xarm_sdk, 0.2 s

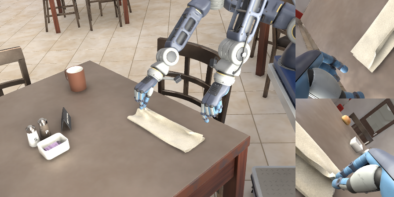R 821 43 797, 21 22 -95, 65 69 30, 0, tips 12 33 106, 14 44 106, 6 37 54, -8 36 48. L 569 211 866, -13 -12 -99, -72 -67 17, 28, tips 13 -11 104, 13 -68 105, 5 -36 62, -9 -33 55. Camera 657 1148 1501, 11 -85 -52, -99 -8 -8
right.set_servo_cartesian([821.3, 43.2, 797.2, 162.2, 0.1, 136.7])
right.set_gripper_position(0)
right.move_thumb(12.3, 32.9, 105.6)
right.move_index(14.1, 44.1, 105.8)
right.move_middle(5.5, 37.4, 54.5)
right.move_ring(-8.2, 35.8, 48.0)
left.set_servo_cartesian([568.6, 211.3, 865.5, 170.2, 0.0, -47.4])
left.set_gripper_position(297)
left.move_thumb(12.7, -11.3, 104.3)
left.move_index(12.9, -67.9, 105.2)
left.move_middle(5.4, -36.4, 62.2)
left.move_ring(-8.7, -33.3, 55.0)

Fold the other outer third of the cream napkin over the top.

right.set_servo_cartesian([818.2, 37.8, 788.2, 160.2, 0.2, 136.7])
right.move_thumb(13.3, 43.5, 102.0)
right.move_index(15.8, 33.8, 102.0)
right.move_middle(5.6, 37.5, 54.7)
right.move_ring(-8.2, 35.0, 48.7)
left.set_servo_cartesian([568.7, 211.0, 865.5, 170.2, 0.0, -47.4])
left.set_gripper_position(298)
left.move_thumb(12.7, -11.1, 104.3)
left.move_index(12.9, -68.0, 105.3)
left.move_middle(4.7, -36.5, 62.4)
left.move_ring(-8.7, -33.3, 55.1)
